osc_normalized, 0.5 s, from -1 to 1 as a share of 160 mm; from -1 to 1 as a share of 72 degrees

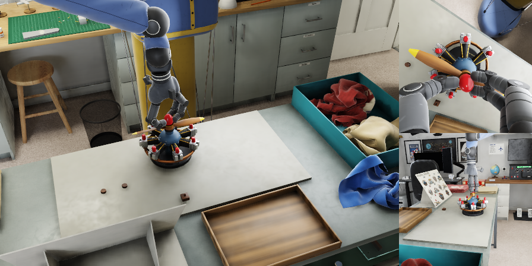R 693 -223 159, -4 7 -100, -42 90 8, 19, tips 0 -22 158, 15 19 160, -15 19 160. Base. Camera 1807 -509 1014, -74 26 -62, 35 94 -1

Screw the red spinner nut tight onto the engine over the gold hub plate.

[0.004, 0.009, -0.001, -0.006, 0.003, -0.695, 0.94, 0.000, 0.000, 0.000, 0.000, 0.000, 0.000, 0.000, 0.000, 0.000, 0.000, 0.000, 0.000]
